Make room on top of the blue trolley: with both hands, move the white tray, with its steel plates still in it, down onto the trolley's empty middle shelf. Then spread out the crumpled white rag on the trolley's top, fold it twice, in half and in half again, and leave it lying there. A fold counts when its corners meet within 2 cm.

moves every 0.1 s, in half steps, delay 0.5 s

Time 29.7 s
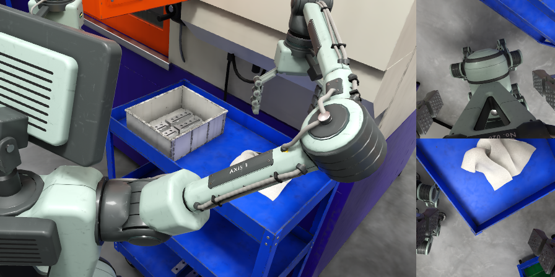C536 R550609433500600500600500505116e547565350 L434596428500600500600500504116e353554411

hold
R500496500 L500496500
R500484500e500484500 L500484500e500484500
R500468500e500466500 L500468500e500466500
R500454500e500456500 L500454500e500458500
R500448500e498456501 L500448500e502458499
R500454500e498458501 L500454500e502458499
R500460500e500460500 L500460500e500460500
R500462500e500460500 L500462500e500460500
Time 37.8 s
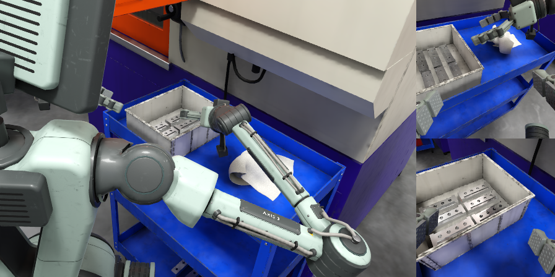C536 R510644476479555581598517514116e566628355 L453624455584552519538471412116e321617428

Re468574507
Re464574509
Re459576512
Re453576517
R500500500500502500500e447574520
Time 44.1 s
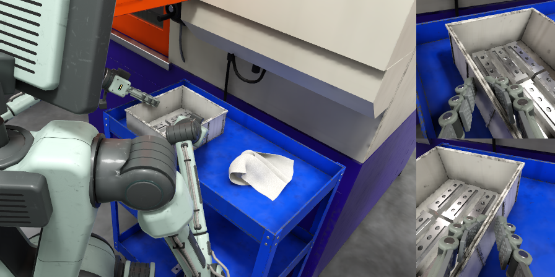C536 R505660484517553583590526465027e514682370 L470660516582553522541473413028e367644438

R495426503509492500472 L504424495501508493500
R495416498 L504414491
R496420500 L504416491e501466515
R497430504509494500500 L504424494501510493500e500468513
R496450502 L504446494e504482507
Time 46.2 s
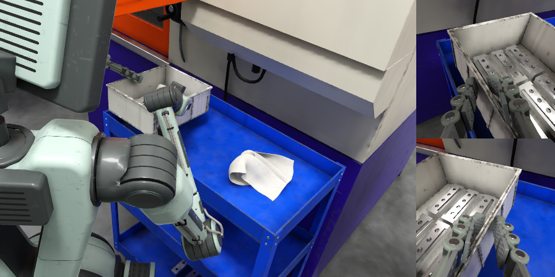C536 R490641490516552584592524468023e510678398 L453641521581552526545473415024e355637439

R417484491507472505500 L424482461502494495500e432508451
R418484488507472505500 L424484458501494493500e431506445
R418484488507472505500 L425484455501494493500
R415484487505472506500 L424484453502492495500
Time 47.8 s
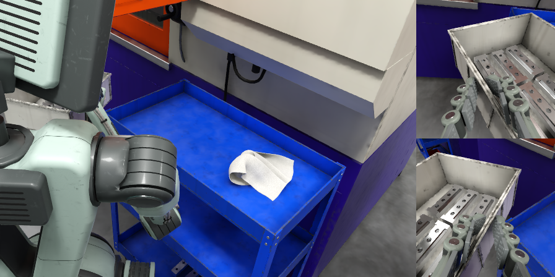C536 R425640485476551582596523514022e485677410 L378641495560551562579473445023e299635387

R513552469502484508500 L526552462
R522558468 L535558467
R527560470505488506500 L540560468503508496500
R529562469e593494423 L543562465504508498500
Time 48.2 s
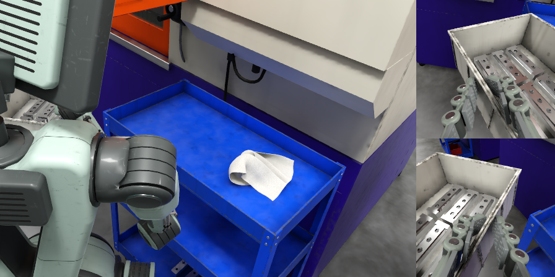C536 R415646477465551578594523527022e486680404 L367647481552550569586473456023e290614366

R531562468e591486431 L544562459
R527556468502488504500e579482439 L541558461
R514530479e554486465 L529532474
R502502490
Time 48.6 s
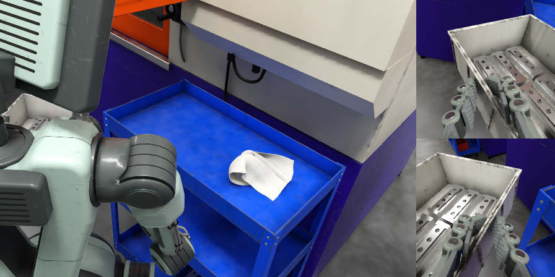C536 R418660471461551577592525530023e496684389 L369660474549550571587473459023e289611363

R496488497
hold
L510490493
R495496498e523500506 L510498493e489480510
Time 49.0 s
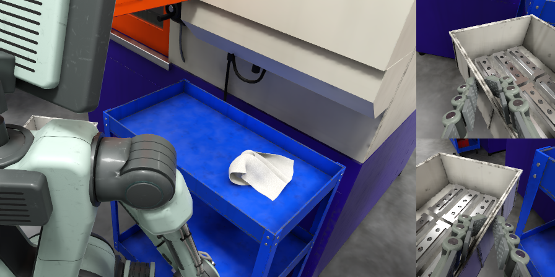C536 R425676465460550577592525532023e511683373 L376676468548550573588475459022e294631358

R495508498e523512506 L510510493e489494510
R496522497e524524503 L510524493e487502514
R496532497e525530501 L511534495e488508515
R495540498e524530499 L511540495e488512515
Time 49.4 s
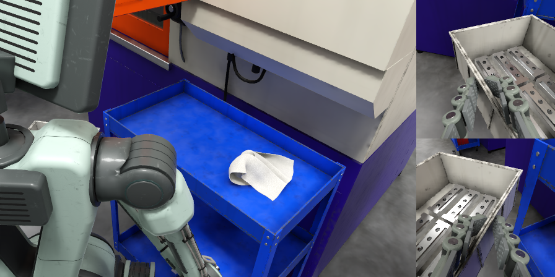C536 R426677464460551576592525531023e512683371 L377677467548550572588475459022e295633357

R495530498e524530503 L508530494e485504514
R496526497e523530506 L510526493e485502514
R496526497e523530506 L510526493e484504517
R495528498e524530503 L510528493e485504514
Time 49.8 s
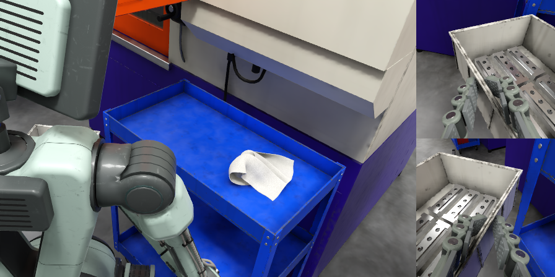C536 R426682464460551576592524531023e512687371 L377682467548550572588475459022e295638356

R495526498e522530504 L511526495e484502517
R496524497e523530506 L511524495e484500517
R496524497e523530506 L510524493e483500515
R495524498e523530506 L510524493e483502515
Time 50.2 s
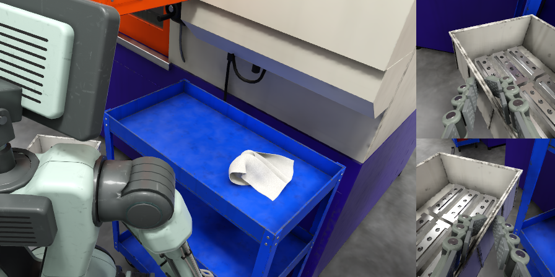C536 R426692464460551576592524531023e512696370 L377692467548550572588475459022e296648356

R495524498e523530506 L510526493e484502517
R495518498e522530509 L511520495e482498518
R495506498e522522511 L511506495e482486518
Re522506507 Le486478516
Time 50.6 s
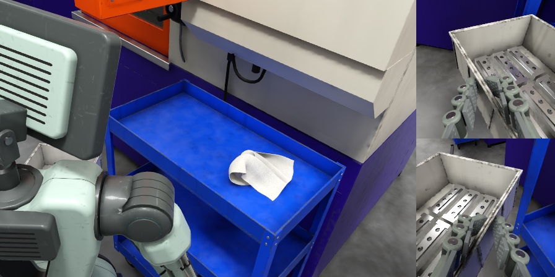C536 R426701464460551576592524531023e512704370 L377701467548550572588475459022e296657356

hold
hold
hold
hold
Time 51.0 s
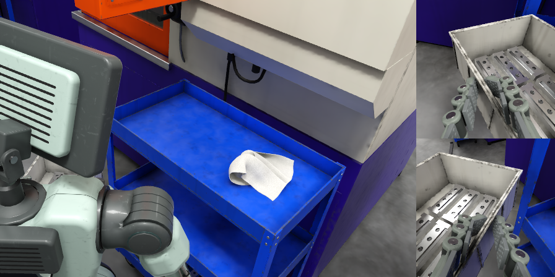C536 R426708464460551576592524531023e512713371 L377709467548550572588474459022e296664357

E500507
E500528
E499556
E499576
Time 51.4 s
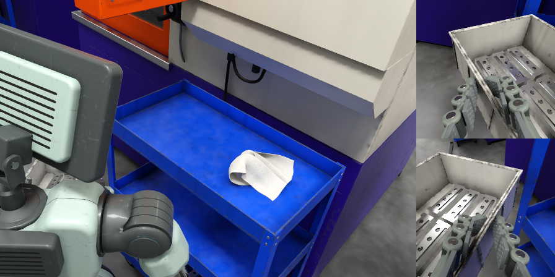C536 R426709464460551576592524531023e512715371 L377709467548550572588475459022e295666357

E499576
E499554
hold
hold
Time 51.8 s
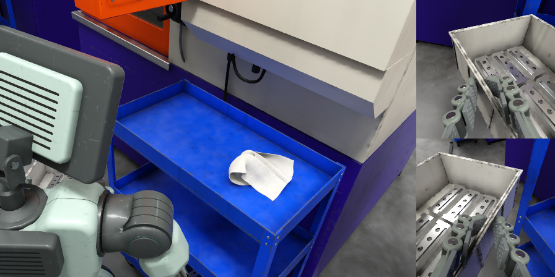C536 R426709464460551576592524531023e512715371 L377709467548550572588475459022e295666357

hold
hold
hold
hold
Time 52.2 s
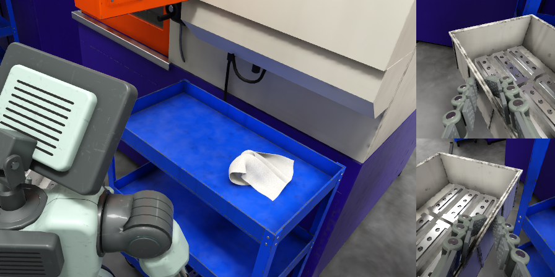C536 R426709464460551576592524531023e512715371 L377709467548550572588475459022e295666357

R527492482 L541494479
R558498468 L571500463
R572502465 L586502462
R574502473505492504500 L586504471
R577502478505494504500 L591504480501514493500
R579504484 L594506485501516493500
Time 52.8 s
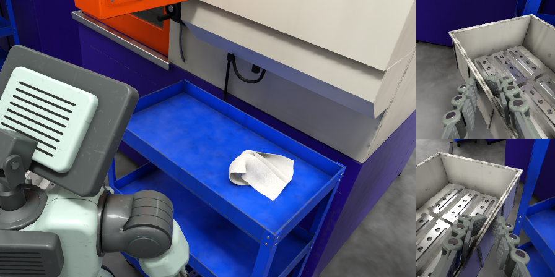C536 R426709464460551576592524531023e512715371 L377709467548550572588475459022e295666356

R579504488504494503500e596412468 L594508490501516493500e541546535
R580504490504496503500e588408470 L595508491500516491500
R578504489504498503500e573410467 L594506494500518491500
R575504488504498503500e557416462 L592506495499520494500
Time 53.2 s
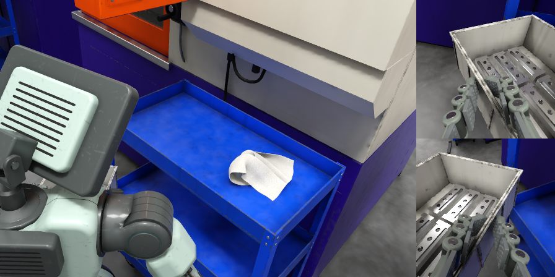C536 R441712458460550576592525531023e529706360 L393711461547550573588475460022e307685353

R572502487505502504500e533430451 L589504499499524494500
R567498485506508503500e514446445 L588500504500528491500
R562494486505512502500 L584498510500532491500
R556492487505514502500 L582496514498534492500
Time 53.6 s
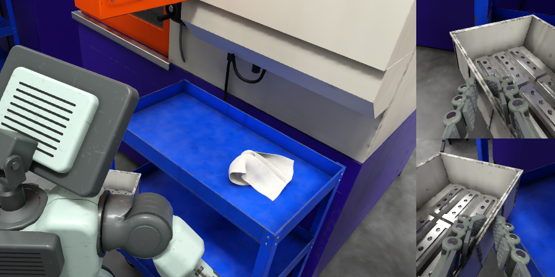C536 R461715455462550577592525529023e546690350 L412715459549550571587475457022e322701357

R553492493505514502500 L580494519498534492500
R552490500506512503500 L577492523498532492500
R549490508506510503500 L576490526498530492500
R548488514505510502500 L576490528496530493500
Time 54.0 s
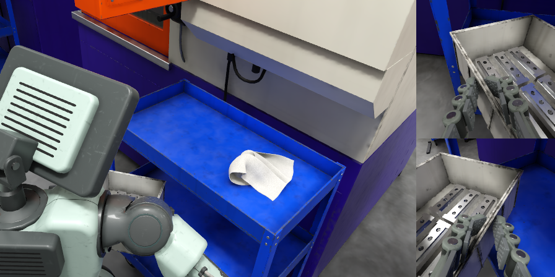C536 R479718452469550581595525520024e552678338 L431717461556550566583476449022e334709366

R547488521505510502500 L575490531496528493500
R546488523507508501500 L575488531496526493500
R546488523507508501500e503500505 L577488530496526493500
R544486524507508501500e504502507 L577486530496526493500
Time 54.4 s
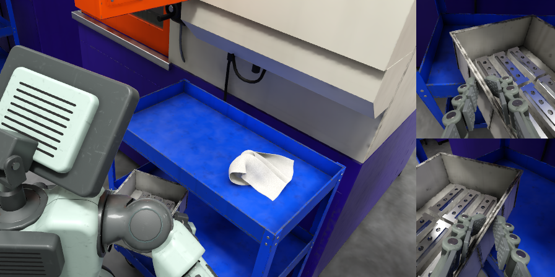C536 R493718450484551585597525503024e546677325 L447718467567550555572475435022e340709384

R544486524507508501500e502502508 L575486531495526494500
R545486526507508501500e503504510 L575486531495526494500
R545486526509508500500e502504512 L575486531495526496500
R543492527509508500500 L576488528498526492500
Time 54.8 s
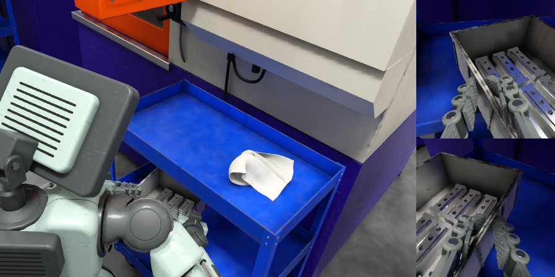C536 R505719452496551586596525489023e543678323 L462719476574550545562476425022e348706401

R534492523507506501500 L567500521498522492500
R524504519505504502500 L554510513497518495500
R510518515505498502500 L533522503
R498530513 L517530493497508495500
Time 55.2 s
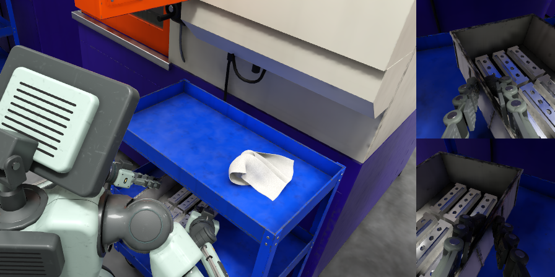C536 R517719456508551585594525477020e542681324 L477719486579551534551475418018e359699417

R493534508505492502500 L510538488494506497500
R493528508504492503500 L510532488
R491520509504492503500e504502507 L510524488
R490514507e504500507 L509520486495506498500
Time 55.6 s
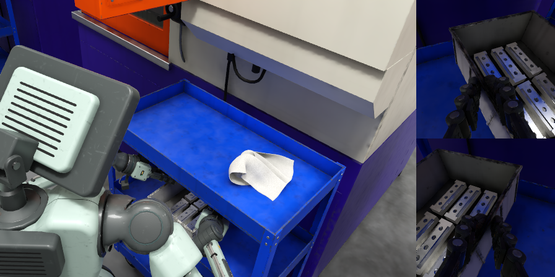C536 R527722460517551584591525466017e540685326 L490722493583551523540474412016e372692426

R490516507505492502500 L508520485
R490520507502490504500 L509522486494506497500
R490522507 L508526485
hold
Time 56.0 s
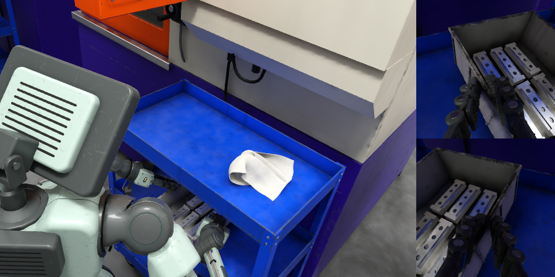C536 R528732460517552584590526466017e537689327 L491731494583551522540474412016e376694424

hold
R491522509499492503540 L510526486493506499540
R491518509499492503540 L510520486494506501540
R491514509502492504540 L510516486493508499540
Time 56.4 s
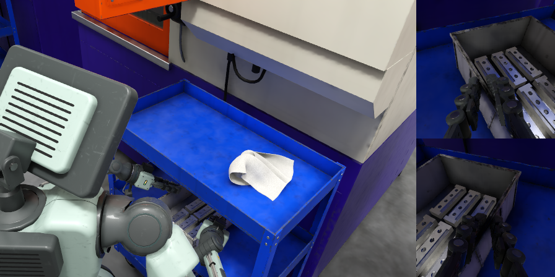C536 R528734460517552584590526466017e536689327 L491734495583551522540473412016e378694424

R491508509502492504540 L509512486493508499540
R495504507499494503540 L509506486493506499540
R502498504498498501537 L506504490493504499540
R503496501 L498504496496502500534
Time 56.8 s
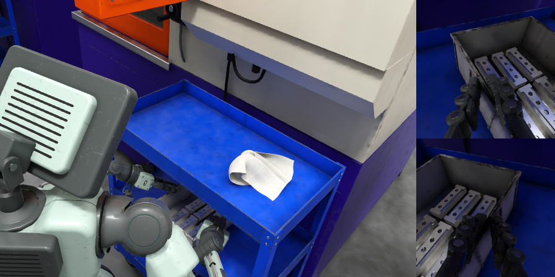C536 R528734460517552584590526466017e536690327 L491734495583551523540473412015e378694424

L492504502
hold
hold
R502500499
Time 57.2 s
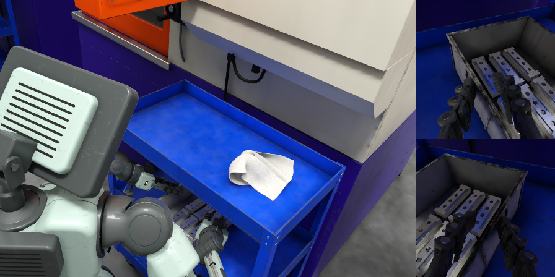C536 R526734461514551585591528468044e537689328 L492733493583551521539473412035e378694424

hold
hold
hold
R500496500 L500496500
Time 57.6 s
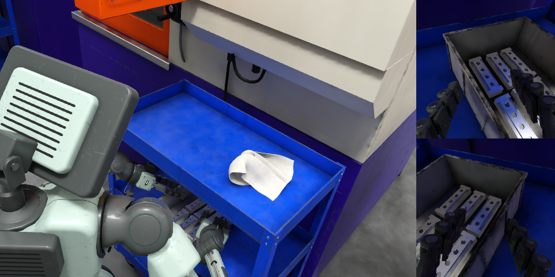C536 R526734462514552585591528469058e538689328 L493733493584552519538471412070e379694424

R500482500e503480501 L500482500e499480503
R500466500e503462501 L500466500e499462503
R500456500e502456499 L498456501e498456501
R500458500e502458499 L500460500e498460501
R500466500e497462499 L500466500e502462499
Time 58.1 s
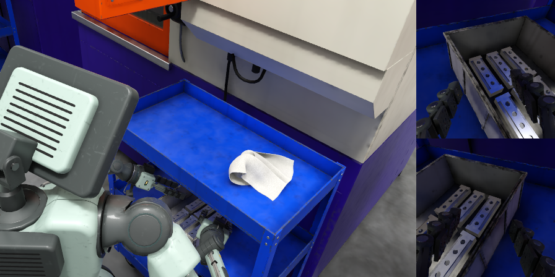C536 R527734462514552585591528469070e538689328 L492734493583552519538471412070e379694424

R500482500e497478499 L500482500e504476498
Re497494499 L500496500
hold
hold
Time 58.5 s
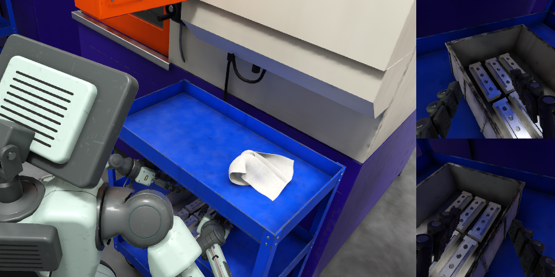C536 R527727462514552585591528469070e538682328 L492727493583552519538471412070e378688424

hold
R462496475500482504500 L472482481
R423490452496464509500 L443464464
R404488451485464510500 L429460456504504498500
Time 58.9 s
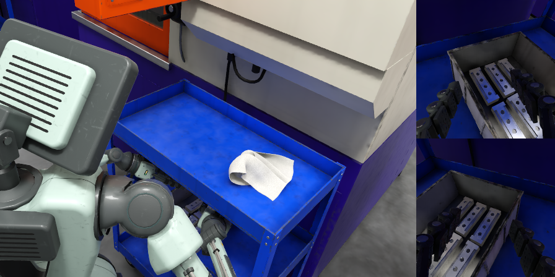C536 R527722462513552585591528469070e538677328 L492723493583552519538471412070e379682424

R395496458472466512484e589418558 L427466455508508498500
R389498461462468513500 L420472454512510498500
R388498462456470511500 L416474451516514496500
R390496462455468510500e559456631 L415478449521516496500
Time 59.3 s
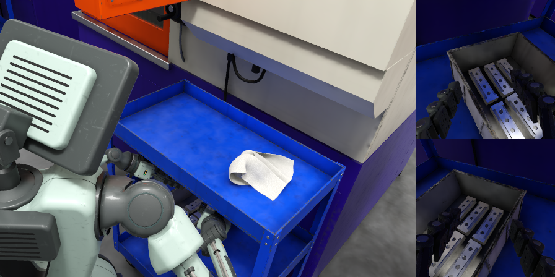C536 R521722458504552585593530477070e543669325 L488720490583552519538471412070e370684423

R399492462457468509500e527492608 L417478453521516496500
R404474462460464510500e510506594 L420470458519516497500
R408452462464458512500e506502589 L424460463518514495480
R424430463469456514500e507492578 L438450471514512497500
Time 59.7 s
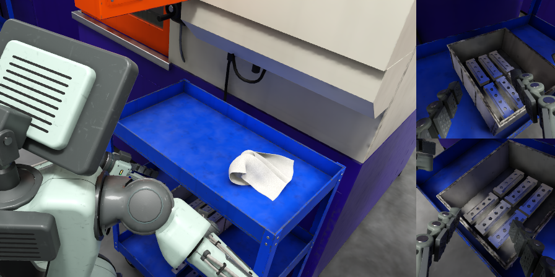C536 R497720448479569569593535493068e561654344 L471712480585550519533478408070e349685415

R442412467474454516500e505488565 L451438485511510499500
R463398472481454516500e505482549 L465424498508506498500
R479390477489456517500 L477412508504504498500
R495388482495458512500 L487402514
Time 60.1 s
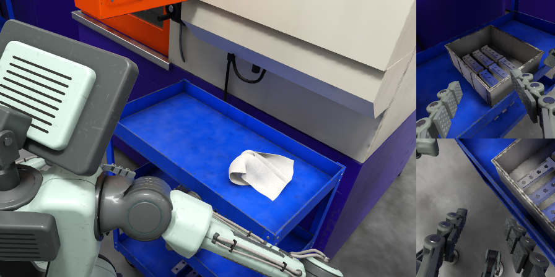C536 R478717441463583542592540503054e564654360 L454707471587545517524491403070e335683407

R512388489498460505500 L492398520e491458539
R533394499503462496500 L497396520
R553402506509464486500 L501396520
R569414511512466476500 L506398520
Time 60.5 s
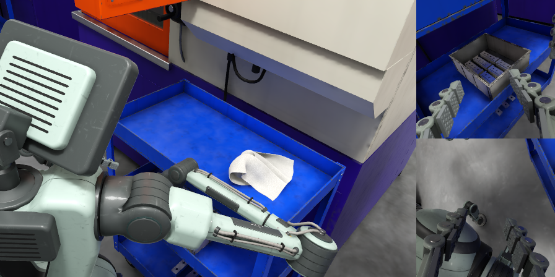C536 R465699434446583510583551524054e565652375 L443694467589543516518499402060e323677404

R581426517515470468500 L510398520
R590436521519472463500e501456536 L515398519
R596444524520474460500e507436519 L516402519
R600452527521476458500e511436503 L512438510
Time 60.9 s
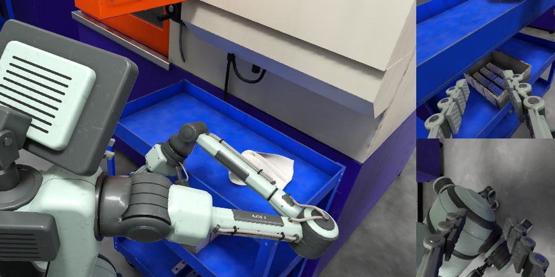C536 R467675431443582492571553546054e566646383 L441671471589543515517500401050e321668411

R602458531522478455500e510446497 L503480505
R596466529521480458500e506454490
R589470528520482460500e510454477 L500500500
R588472526518482461500e509454466 Le496498497
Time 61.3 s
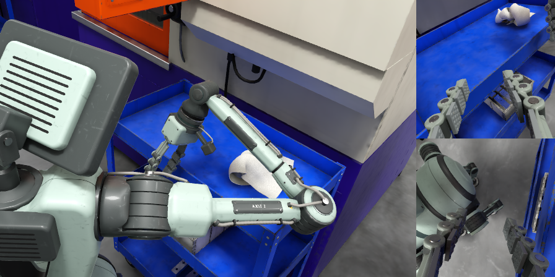C536 R485658434466594492567530568054e565639392 L443648476589543515517500401050e325659422

R591474527517480459500e509460461 Le497502499
R594474530519480459500e507478458
R601474533520478456500e506492454
R606476535519476454500
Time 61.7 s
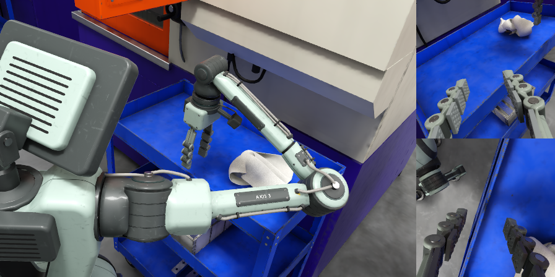C536 R506649440497600504558498581054e568627391 L444640477589543515517499401050e327655426

R607478537516476458500
R607482537515474460500
R607492537515474463500
R601504538512478471500e500496421
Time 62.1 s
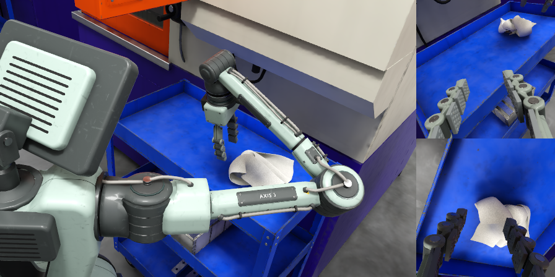C536 R526643447524595519541472587054e570619383 L444640477589542515517500401050e327655426

R586532539509484491500e496500441
R564562537505488513500
R541586531499494532500
R521588523493500539500
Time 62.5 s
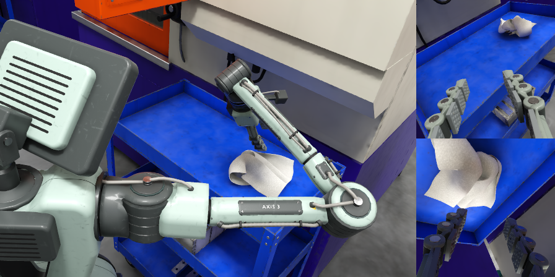C536 R550639455547580537513453587054e571618369 L444640477589542515517500401050e327655426

R509552513497502524500
R503516505
R500500500501500502500
hold
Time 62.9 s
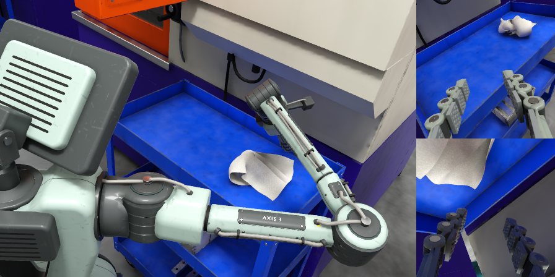C536 R568646463546575547498448585054e570617356 L444640477589542515517500401050e327655426

hold
R503522514487500505500
R505546527472502510500
R505554527466502513500
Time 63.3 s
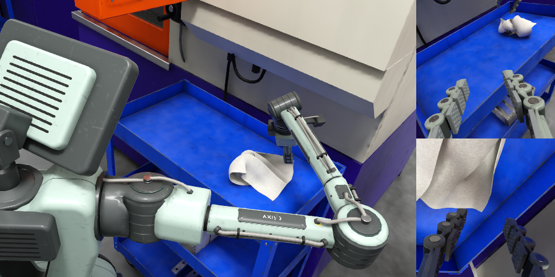C536 R571658466531584545508451587054e570617356 L444640477589542515517500401050e327655426

R505546518470502511500
R502540512472504510500
R500536509472504508500
R500520504482500505500
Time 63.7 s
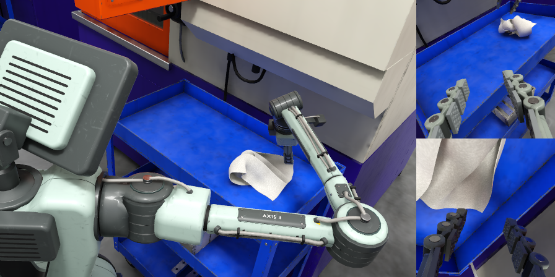C536 R571660467530586542509454588054e571617359 L444640477589542515517500401050e327655426

R501510502
hold
hold
R501506502502500499491
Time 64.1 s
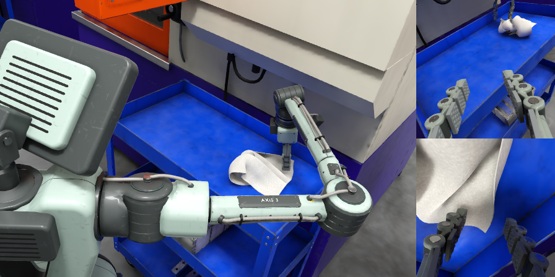C536 R572671472521596518514478597054e571620376 L444640477589542515517500401050e327655426

R500504500502500499483
R499504498
R500504496504500498476
R499506494
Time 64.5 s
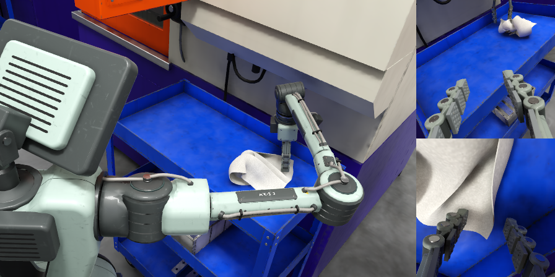C536 R572673472519598510515487598054e570621382 L444640477589542515517500401050e327655426

R500504491503500501487
R500504491
R499504494500500500490
R498502492500500500490
